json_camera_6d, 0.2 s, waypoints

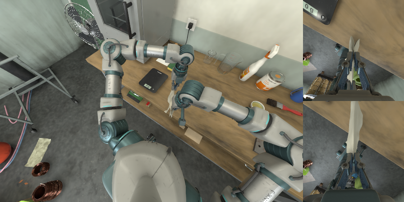R 126 37 558, -5 31 95, 100 5 4, 3. L 140 -82 620, -3 52 85, 100 9 -2, 4. Base. Camera 1590, 0 -46 -89
{"right": {"position": [0.126, 0.037, 0.558], "rotation": [0.037, -0.949, 0.313, 0.998, 0.052, 0.038], "gripper": 0.003}, "left": {"position": [0.140, -0.082, 0.620], "rotation": [0.087, -0.849, 0.521, 0.996, 0.090, -0.020], "gripper": 0.004}, "base": [0.000, 0.000, 0.000]}

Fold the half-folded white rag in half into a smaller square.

{"right": {"position": [0.113, 0.048, 0.550], "rotation": [-0.079, -0.943, 0.322, 0.989, -0.033, 0.145], "gripper": 0.000}, "left": {"position": [0.118, -0.077, 0.614], "rotation": [-0.011, -0.851, 0.525, 0.998, 0.026, 0.062], "gripper": 0.000}, "base": [0.000, 0.000, 0.000]}
